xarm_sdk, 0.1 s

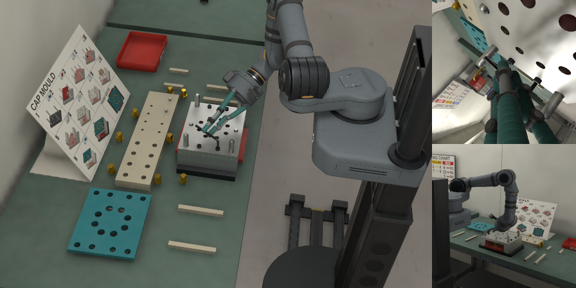R 454 -44 126, 56 67 -50, -27 -42 -87, 11. Base. Camera 275 1214 1304, 9 -71 -70, -99 -16 4
arm.set_servo_cartesian([454.4, -44.3, 126.1, -119.9, -3.1, -38.0])
arm.set_gripper_position(76)
base.move(0.0, 0.0, 0.0)

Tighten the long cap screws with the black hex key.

arm.set_servo_cartesian([453.9, -44.6, 126.3, -120.1, -3.1, -37.9])
arm.set_gripper_position(0)
base.move(0.0, -0.1, 0.0)
